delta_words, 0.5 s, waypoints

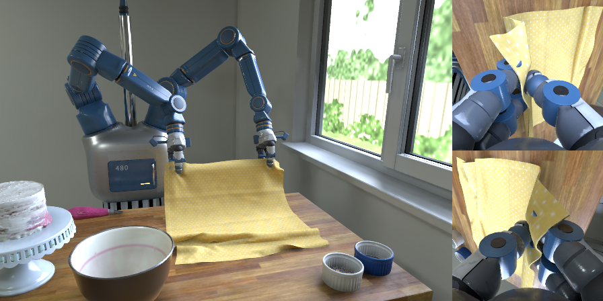R -160 307 1037, 12 89 -44, -24 45 86, 0, tips 0 -4 116, 18 9 120, -18 8 120. L 157 308 1121, 12 89 -44, 23 -46 -86, 0, tips 0 6 116, 16 -9 120, -17 -8 120. Camera 469, 0 23 97, 100 -1 0

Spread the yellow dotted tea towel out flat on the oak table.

R left 13 down 45 away 46 tipaway 7 tipleft 2t500504497i497496498m503496499 L left 12 down 44 away 48 tipaway 7 tipleft 2t500495497i499504498m502503498
